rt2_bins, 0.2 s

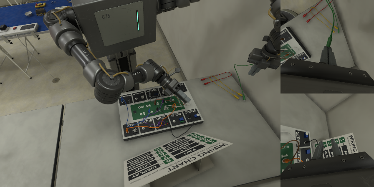R 481 187 200, 82 45 -37, 43 -5 90, 27. L 502 522 274, -6 6 -100, 76 65 -1, 2. Base. Camera 774 -129 831, -55 15 -82, 36 93 -6

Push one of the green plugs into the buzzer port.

0 128 129 127 127 127 127 193 133 94 105 136 135 148 255 128 128 128
